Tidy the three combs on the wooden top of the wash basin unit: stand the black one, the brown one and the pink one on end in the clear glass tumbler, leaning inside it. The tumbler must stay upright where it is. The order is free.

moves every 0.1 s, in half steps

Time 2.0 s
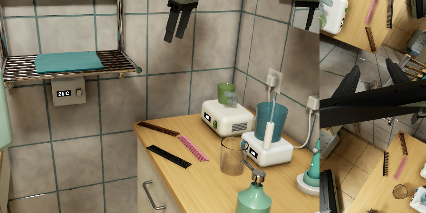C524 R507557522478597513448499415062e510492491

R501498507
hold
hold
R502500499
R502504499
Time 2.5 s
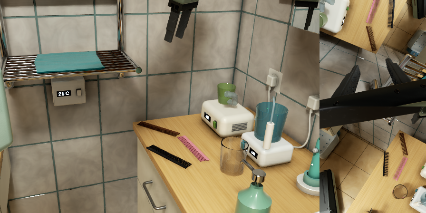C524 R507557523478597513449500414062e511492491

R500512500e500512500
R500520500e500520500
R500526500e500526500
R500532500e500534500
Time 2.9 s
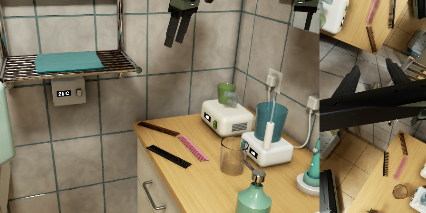C524 R507561523478597513449500414062e511496491

R500540500e498538501
R500548500e496542501
R499554498e494544502
R499556498e494542502
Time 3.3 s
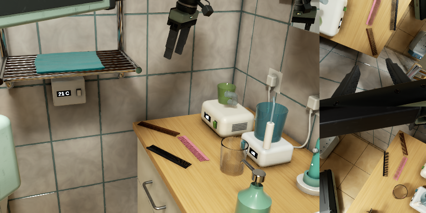C524 R507571523478597513449500414062e510505491

R500556500e497542502
R500554500e498544501
R500554500e498542501
R500552500e500542500
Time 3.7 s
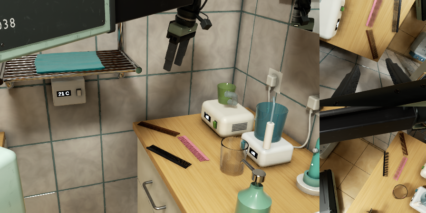C524 R507581523479597513449500414062e510515492

R500552500e500542500
R500554500e500544500
R500554500e498544501
R500554500e498544501
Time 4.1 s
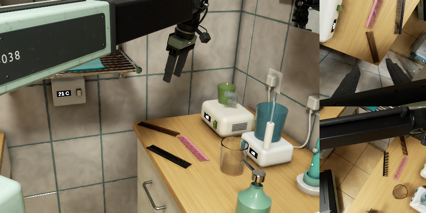C524 R507591523479597513449500414062e510525492

R500554500e498544501
R500554500e498542501
R500554500e498544501
R500554500e498544501
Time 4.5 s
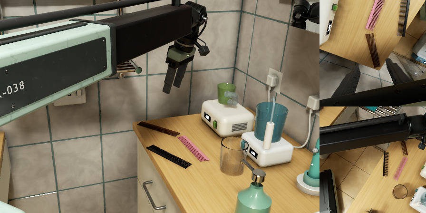C524 R507601523479597513449500414062e510535492

R500554500e498542501
R500554500e500542500
R500554500e500542500
R502552499e500542500
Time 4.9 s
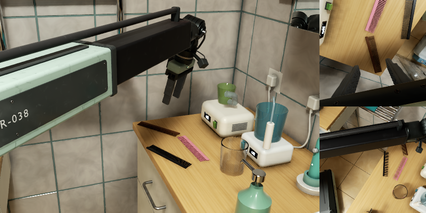C524 R507611523479597513449500414062e510545492

R500554497e500542500
R499556498e497542500
R498556501e497544502
R500554500e500542503
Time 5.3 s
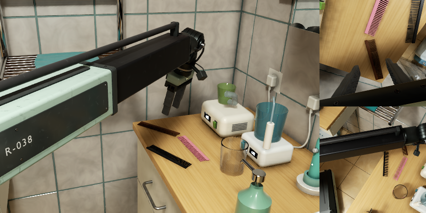C524 R507622523479597513449500414062e510555492

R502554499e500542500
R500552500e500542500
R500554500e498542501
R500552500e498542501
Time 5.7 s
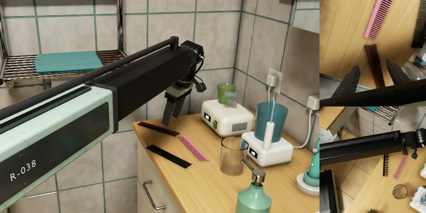C524 R507631523479597513449500414062e510565492

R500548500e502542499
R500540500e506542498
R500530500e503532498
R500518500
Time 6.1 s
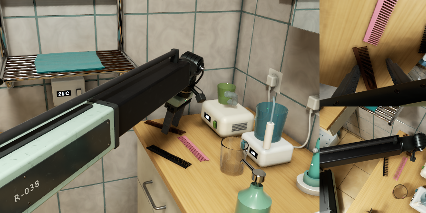C524 R507639523477596513449500414062e511574491

R500508500
hold
hold
R500494500505502506500
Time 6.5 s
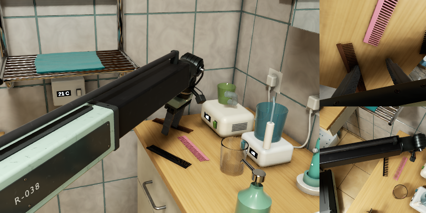C524 R507640523477596514448500414062e511575491

R501486494509506515500
R508476484516512523500
R518470468518518526500
R537474443513526520500
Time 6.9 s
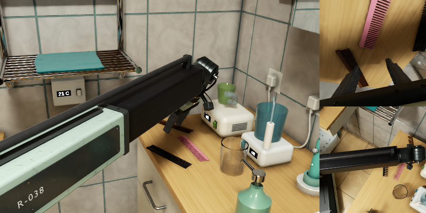C524 R510635518464589528439500421062e520575480

R551484422507530512500
R557492417504534505500
R557500417500536500500
R558506415495538496500
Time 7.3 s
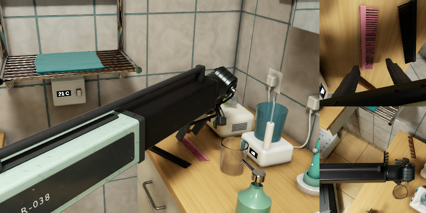C524 R523634499470587539420500440062e527575456

R555514414489538493500
R547522423480532488500
R533528441473524485500
R517524469475514487500
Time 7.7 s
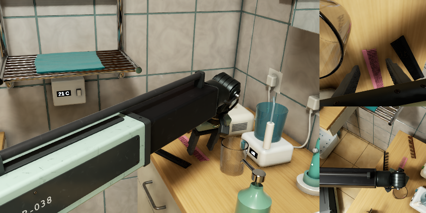C524 R531638484486594530409500459062e526575444

R508516494481504489500
R504508502489500493500
hold
hold
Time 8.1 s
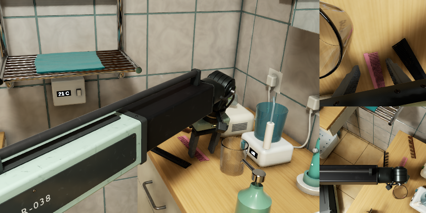C524 R532640484490596524408501460062e523575448

hold
hold
R494504502490500497500
R496510501481500492500
R497510500477500490500
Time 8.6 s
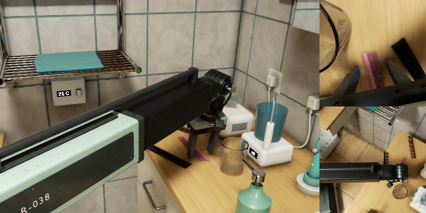C524 R531641484492598517409500460062e521575452

R500506500481500492500
R498502501489500496500
R500500500496500498500
hold
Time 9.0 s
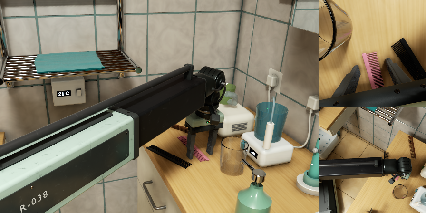C524 R531642484496600508409500460062e519575458

R500500500500500500464
hold
hold
hold
hold
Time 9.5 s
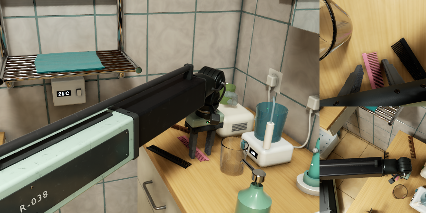C524 R531642484496600508409500460032e519575458

hold
hold
R500500500500500500494
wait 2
R501496502511500504500
R500492500522500508500
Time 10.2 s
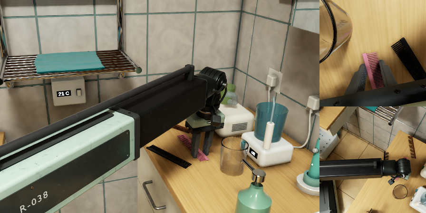C524 R531641484494599514409500460031e520575456

R506482505536504510500
R512468519547510509500
R530460532549516492500
R547458537543520471500
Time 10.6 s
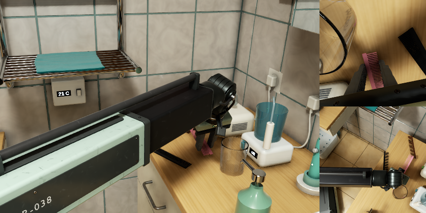C524 R536635489499589545406514469031e522575441

R552464528527516454500
R551466516512508440500
R548466506497500434500
R537464499487494434500
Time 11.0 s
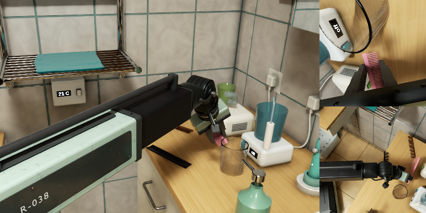C524 R547628492537579549420554473031e509575438

R529462492481492439500
R526454488476490440500
R525448483471488439500
R518444484467486442500
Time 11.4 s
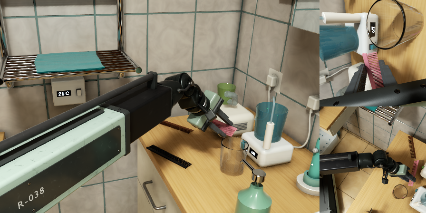C524 R552619489565565539453575454031e497575440

R511442481464486444500
R509434475461488444500
R507428469459490444500
R499424470457492445500
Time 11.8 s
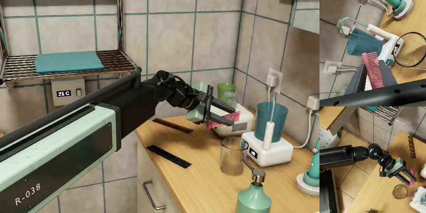C524 R554605483584545530488569429031e487575441

R495420468455494446500
R491420466452496448500
R489416460451500450500
R487416457449504451500
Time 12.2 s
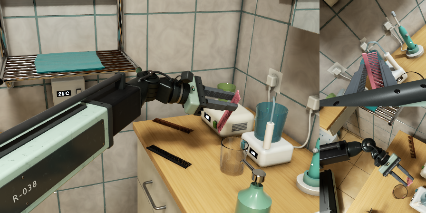C524 R552589475596521520511538408031e478575439

R485430458448506459500
R488448456451510470500
R493474465459508484500
R500492477472506494500
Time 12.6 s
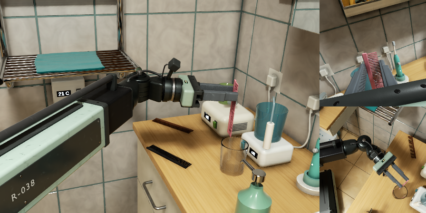C524 R550581467599508511510504401031e473575436

R501502489487504500500
hold
hold
hold
R510518503499500508500
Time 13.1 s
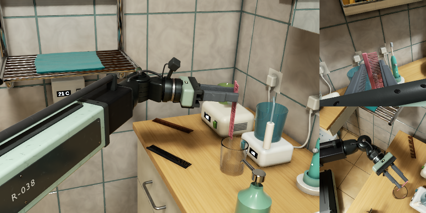C524 R550581466599509509509500400031e473575437

R518538504498500517500
R528558503497500525500
R530574502497500532500
R531572501497500532500
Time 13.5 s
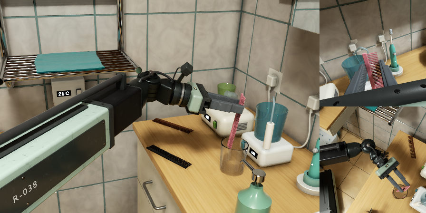C524 R555592466596526508509500400031e480575438

R528562501497500528500
R524552502498500524500
R520544502499500521500
R516536501498500517500
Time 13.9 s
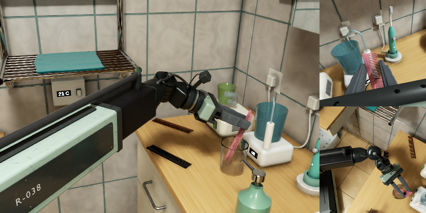C524 R561604467590543508508500400031e489575439

R513528500498500514525
hold
R503504500
hold
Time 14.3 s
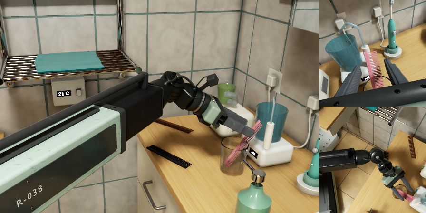C524 R563608467587548507509500400056e492575440

hold
hold
R500500500
R492494499500500497500
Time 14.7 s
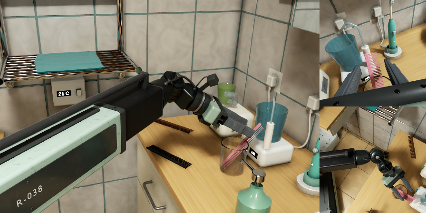C524 R563608467587549507508500400056e492575440

R478482497501500492500
R455490497505506496500
R433512499511516507500
R430540501516528521506
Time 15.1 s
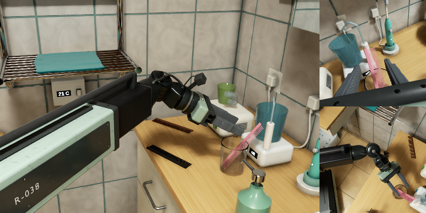C524 R553607466588548505503504400056e483575441

R431568503520540535500
R430586501517548545500
R424588503514550550500
R421584509512548551500
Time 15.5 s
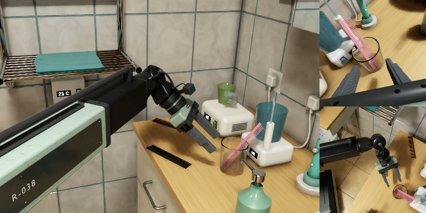C524 R538623467569571486468513406062e481575453

R417576514511548553500
R415562518509544551500
R417550527511536547500
R435536528514524540500
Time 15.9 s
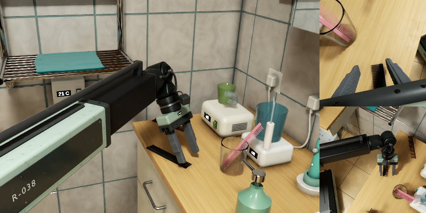C524 R519636471533591477437503422062e487575464

R468524517515510529500
R495514506512504516500
R498508501506502508500
hold
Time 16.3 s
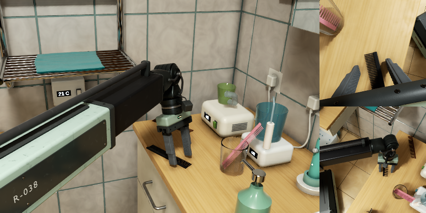C524 R515640473519597483433500426062e491575462

hold
hold
R502506499507500509500
R503510500516500518500
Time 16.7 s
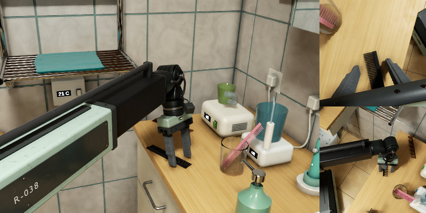C524 R515641473514598487433500426062e493575461

R502510499521500524500
R496508501524500527500
R498502501522500526500
R502498499518500519500
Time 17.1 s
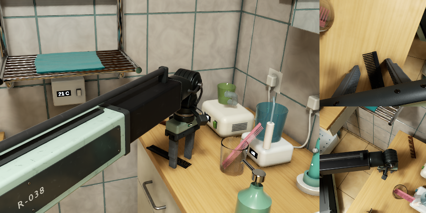C524 R515642474496600503433500426062e503575451

R504498499510500510500
hold
hold
R500500500500500500464
hold
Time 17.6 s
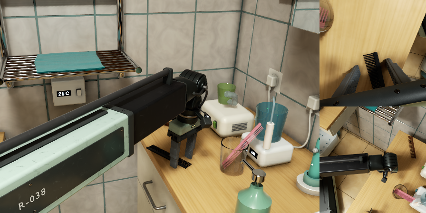C524 R516642474494600506433500426062e506575448

hold
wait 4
R500500500500500500494
hold
hold
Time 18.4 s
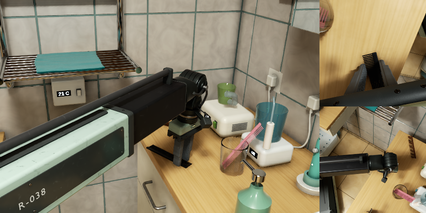C524 R516642474494600506433500426031e506575448

R496498501507500509500
R497492502516500518500
R502484506528502523500
R508472517540506525500
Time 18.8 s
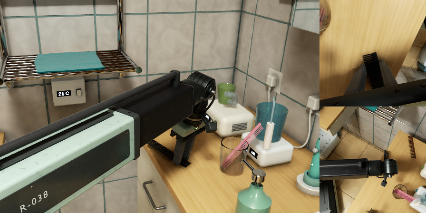C524 R515640474483597518432502426031e512575442

R519462534550514512500
R531458547552522492500
R541468539541520468500
R548476529526516449500
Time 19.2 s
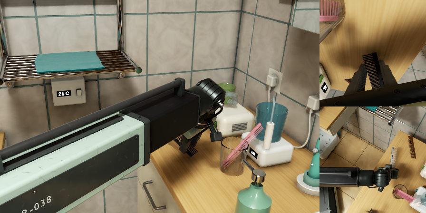C524 R522633482492586550426528439031e511575429

R548480519512508437500
R543480507498502433500
R539476498490498435500
R532468498486494437500
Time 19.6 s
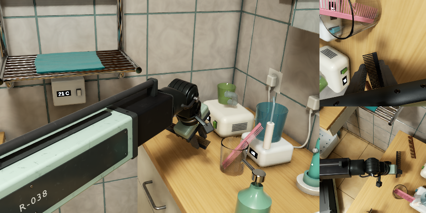C524 R531628484532580551446560441031e496575429

R531460494482494438500
R527456489479494440500
R523448490477492442500
R523440487475494441500
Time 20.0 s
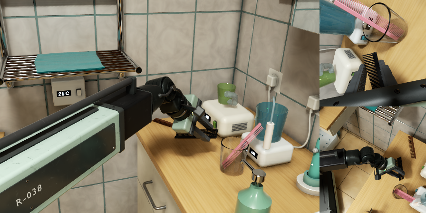C524 R537620482561567543478566428031e484575431

R522432483472496441500
R520426480470498442500
R518416481470500442500
R517408476470504442500
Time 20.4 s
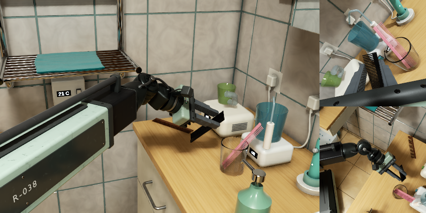C524 R542605478584545532505551414031e475575434

R516402475467506442500
R517398466463510443500
R519412462459512451500
R521428461459514461500
